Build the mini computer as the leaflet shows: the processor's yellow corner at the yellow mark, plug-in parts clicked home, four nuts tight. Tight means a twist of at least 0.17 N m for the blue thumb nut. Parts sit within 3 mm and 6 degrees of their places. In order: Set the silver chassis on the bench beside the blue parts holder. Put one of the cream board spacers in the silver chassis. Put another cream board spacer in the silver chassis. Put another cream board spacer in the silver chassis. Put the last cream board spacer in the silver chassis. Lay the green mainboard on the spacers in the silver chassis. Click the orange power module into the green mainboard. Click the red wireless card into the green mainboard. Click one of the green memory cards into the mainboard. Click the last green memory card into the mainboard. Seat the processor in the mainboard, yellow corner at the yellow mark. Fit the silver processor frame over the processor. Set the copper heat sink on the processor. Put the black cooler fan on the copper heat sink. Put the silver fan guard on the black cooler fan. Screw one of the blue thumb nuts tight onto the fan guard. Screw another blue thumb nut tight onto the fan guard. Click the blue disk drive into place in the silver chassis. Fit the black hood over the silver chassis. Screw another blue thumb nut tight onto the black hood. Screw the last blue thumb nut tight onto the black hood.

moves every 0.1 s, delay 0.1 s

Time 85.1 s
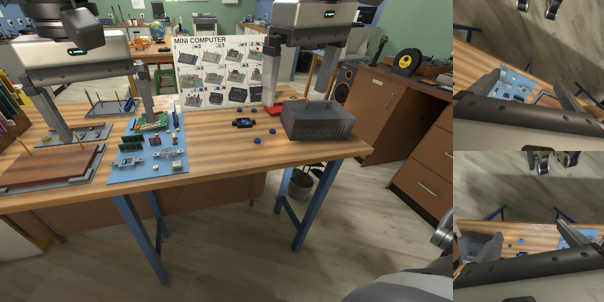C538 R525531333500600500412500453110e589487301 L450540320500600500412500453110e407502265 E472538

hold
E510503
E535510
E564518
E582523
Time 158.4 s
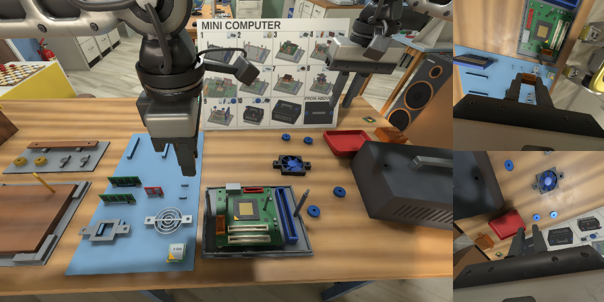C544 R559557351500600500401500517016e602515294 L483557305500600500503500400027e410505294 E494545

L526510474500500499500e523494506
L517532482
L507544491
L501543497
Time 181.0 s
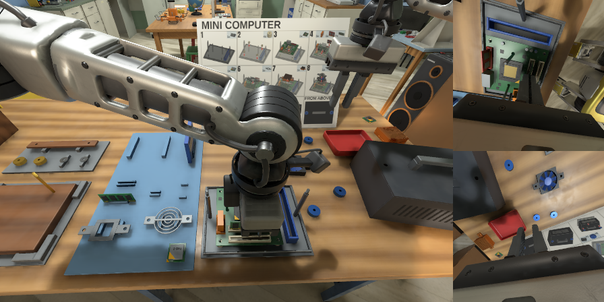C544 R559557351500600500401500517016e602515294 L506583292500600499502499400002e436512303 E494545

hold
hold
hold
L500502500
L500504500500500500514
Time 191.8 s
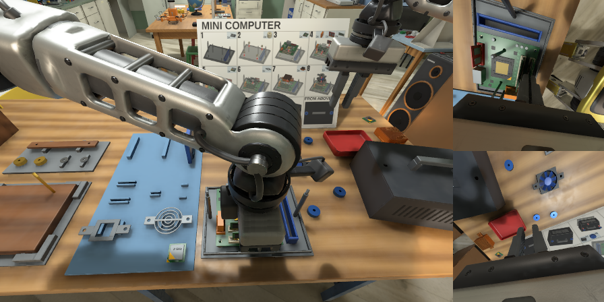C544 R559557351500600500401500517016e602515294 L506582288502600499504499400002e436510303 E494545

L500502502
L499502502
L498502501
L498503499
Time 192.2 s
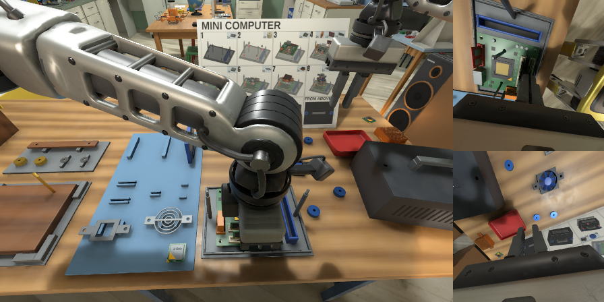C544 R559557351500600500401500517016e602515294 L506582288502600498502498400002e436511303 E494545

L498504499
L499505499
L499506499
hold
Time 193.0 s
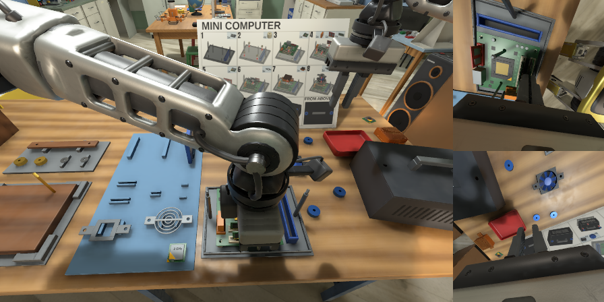C544 R559557351500600500401500517016e602516294 L506583288502600499503499400002e436511303 E494545

hold
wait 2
L500504499
L500500499
L500499499
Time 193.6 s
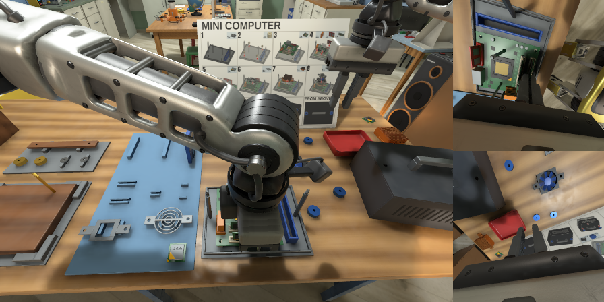C544 R559558351500600500401500517016e602515294 L506583288502600499503499400002e436511303 E494545

hold
L500500499
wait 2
L500497500
L500495500
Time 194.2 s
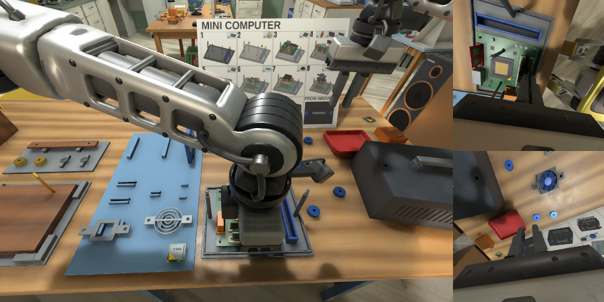C544 R559557351500600500401500517016e602515294 L506583288501600498503498400002e436511303 E494545

L500496500
hold
hold
hold
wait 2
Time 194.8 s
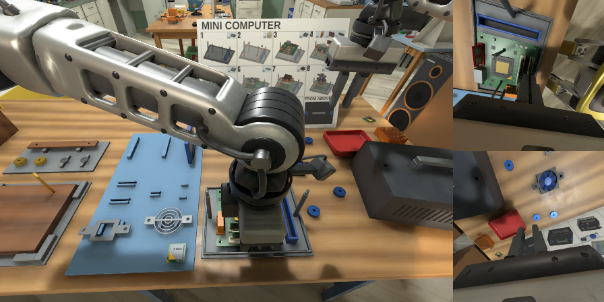C544 R559557351500600500401500517016e602515294 L506581288501600498503498400002e436510303 E494545

L500502501
L500503501500499499500
L500504500
L500505500
L500505500
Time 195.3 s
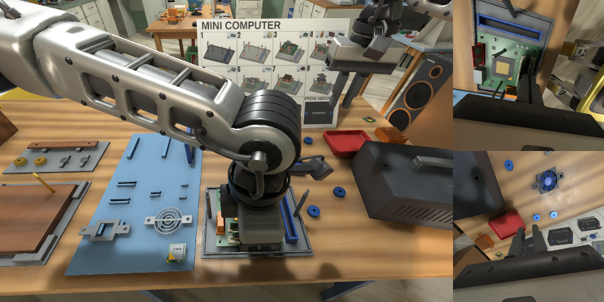C544 R559557351500600500401500517016e602515294 L506582288502600498504498400002e436511303 E494545

L500504500
hold
L500503500
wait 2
L500506500
L500509500
hold
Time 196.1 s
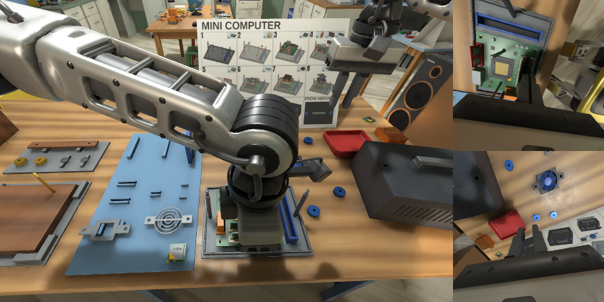C544 R559557351500600500401500517016e602516294 L506583288503600499503499400002e436511303 E494545

L500509500
hold
L500508500
L500504500
L500499500
L499498500
hold
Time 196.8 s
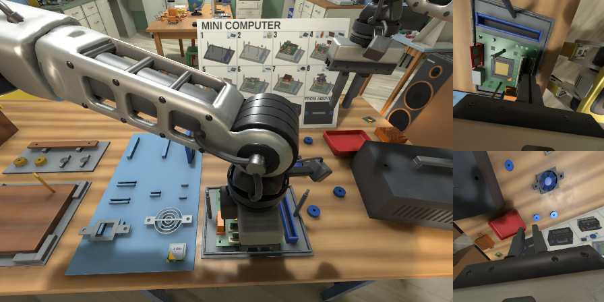C544 R559558351500600500401500517016e602516294 L506583288502600498504498400002e436511303 E494545

L500500500
hold
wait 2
L500497500
L500495500
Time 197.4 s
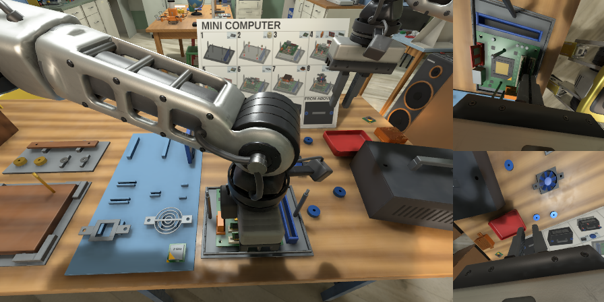C544 R559557351500600500401500517016e602515294 L505582288502600498504498400002e436511303 E494545

L500496500
hold
hold
hold
hold
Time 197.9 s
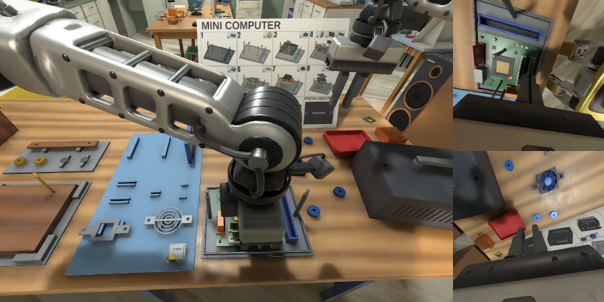C544 R559557351500600500401500517016e602515294 L505581288502600498504498400002e435510303 E494545

hold
L500502500499501501500
L501503499e503498500
L501505499500500500500
L500505500
L500505500
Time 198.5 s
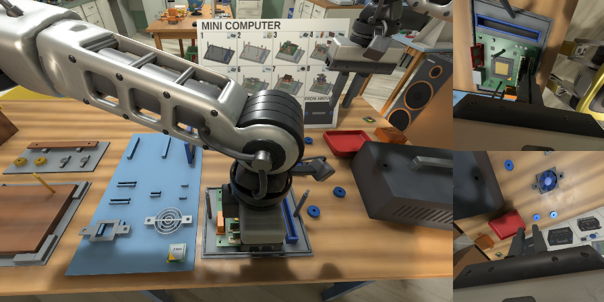C544 R559558351500600500401500517016e602516294 L506582288501600498503498400002e436510303 E494545

hold
hold
L499502501
L498502501500499500500
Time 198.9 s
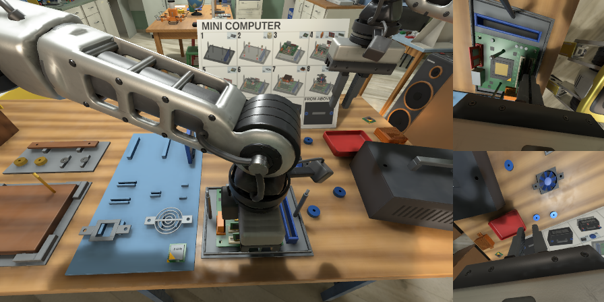C544 R559558351500600500401500517016e602516294 L506583288502600498503498400002e436510303 E494545

hold
L497502500
hold
hold
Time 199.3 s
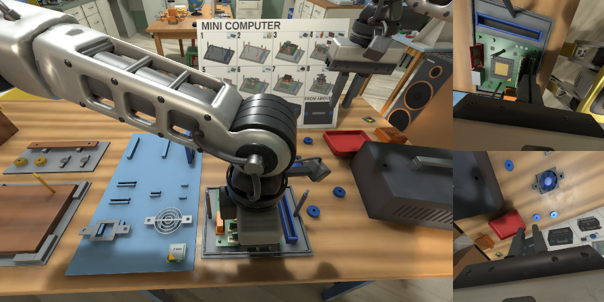C544 R559558351500600500401500517016e602516294 L505583288503600498504498400002e435510303 E494545

L499503500
L500505500
hold
hold
hold
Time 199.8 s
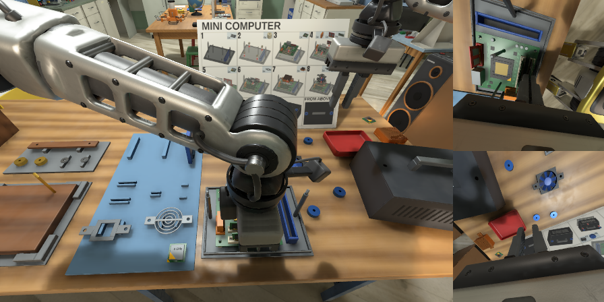C544 R559558351500600500401500517016e602516294 L506583288503600498504498400002e435510303 E494545

L498503499498500500500
L496502499496499500500
L497502498
L500502498
L501502499
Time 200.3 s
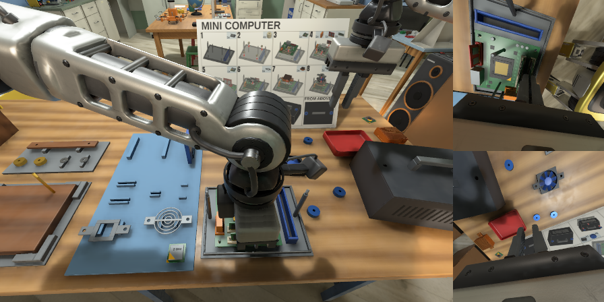C544 R559558351500600500401500517016e602516294 L505583288503600495505495400002e434511303 E494545

L502503501499500500500
L501502502
L499502502
L498502501
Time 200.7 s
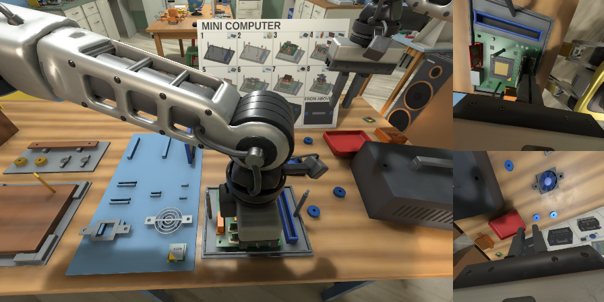C544 R559558351500600500401500517016e602516294 L505583288503600494504494400002e435512303 E494545

L498502499
L499504499
L499505500
L499505500
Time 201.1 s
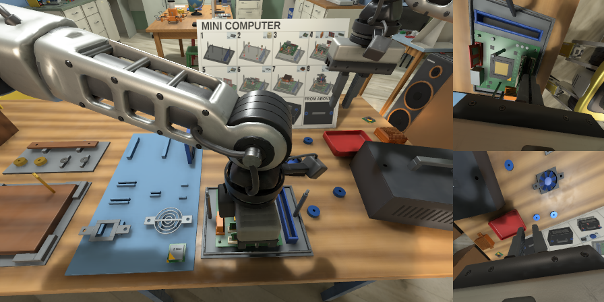C544 R559558351500600500401500517016e602516294 L505583288503600495505495400002e434512303 E494545

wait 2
L499510500
L499513500
L499514500
hold
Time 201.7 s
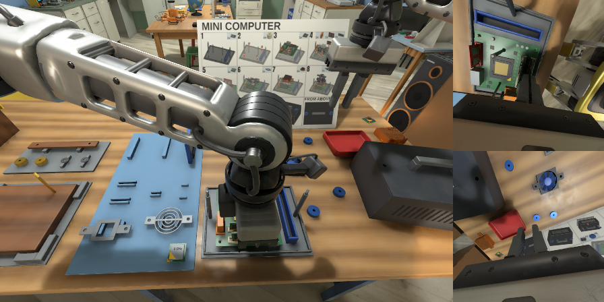C544 R559558351500600500401500517016e602516294 L505583288503600495505495400002e434512303 E494545

hold
L499513500
L499508500
L498503500
L498502500
hold
